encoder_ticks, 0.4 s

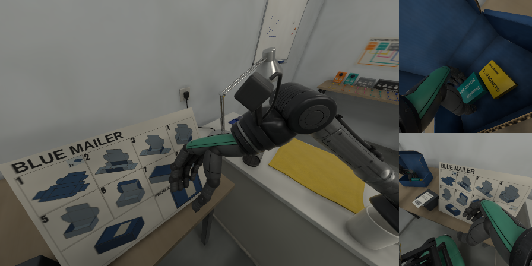R joints 71 47 -40 135 93 -78 53, 341 -3 974, -46 38 -80, 76 64 -12, 40, tips 15 19 124, 21 75 125, 4 74 125, -12 75 122, -28 77 109. L joints -20 26 73 109 30 -78 -3, 176 719 771, -21 17 -96, -62 -78 0, 66, tips 15 -5 125, 21 -86 125, 4 -87 126, -12 -87 121, -27 -88 110. Torso joints 151. Base. Camera 205 -9 1205, 81 -9 -58, -9 -100 2
2860,2580,1590,3583,3109,1160,2653,40,15,19,124,21,75,125,4,74,125,-12,75,122,-28,77,109,1821,2344,2878,3291,2387,1163,2019,66,15,-5,125,21,-86,125,4,-87,126,-12,-87,121,-27,-88,110,151,0,0,2048

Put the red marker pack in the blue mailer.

2860,2580,1590,3583,3109,1160,2652,40,15,19,124,21,75,125,4,74,125,-12,75,122,-28,78,109,1818,2359,2897,3302,2399,1135,2018,67,15,-6,125,21,-87,125,4,-88,126,-12,-88,121,-27,-90,109,151,0,0,2048
